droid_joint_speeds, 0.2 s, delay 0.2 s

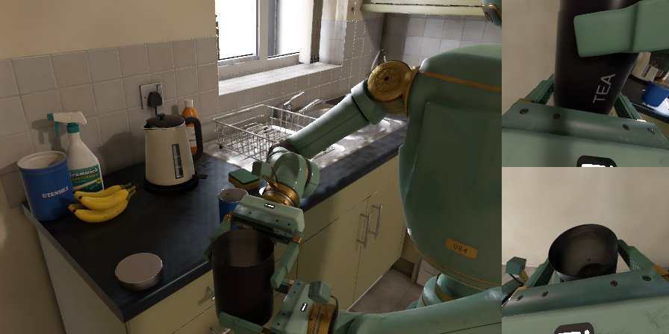R joints 37 42 -37 116 32 -61 -123, 586 -198 196, 91 25 -34, 26 -96 0, 110. L joints 68 -7 -97 39 -139 -34 -132, 582 -205 121, 34 -94 0, -94 -34 0, 95. Torso joints 404. Camera 917 150 592, -64 -64 -43, -70 71 0

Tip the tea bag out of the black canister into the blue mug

[-0.01, 0.00, 0.00, 0.01, -0.02, -0.01, 0.01, 0.22, 0.00, 0.00, 0.00, 0.00, 0.00, 0.00, 0.00, 0.23, 0.000]
